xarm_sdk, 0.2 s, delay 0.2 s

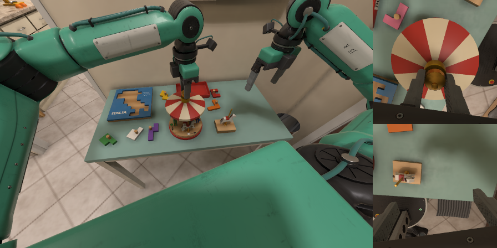R 385 -431 239, 0 0 -100, 0 -100 0, 110. L 467 -161 217, 1 0 -100, -100 4 -1, 28. Camera 123 -30 518, 55 -22 -81, -37 -93 0
right.set_servo_cartesian([384.8, -431.1, 238.7, -179.9, 0.1, 0.0])
right.set_gripper_position(850)
left.set_servo_cartesian([467.0, -161.3, 217.2, -179.4, 0.0, -92.2])
left.set_gripper_position(219)

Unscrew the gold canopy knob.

right.set_servo_cartesian([384.7, -431.2, 238.7, -180.0, 0.0, 0.0])
left.set_servo_cartesian([467.5, -161.3, 217.2, -179.5, 0.2, -80.2])
left.set_gripper_position(202)
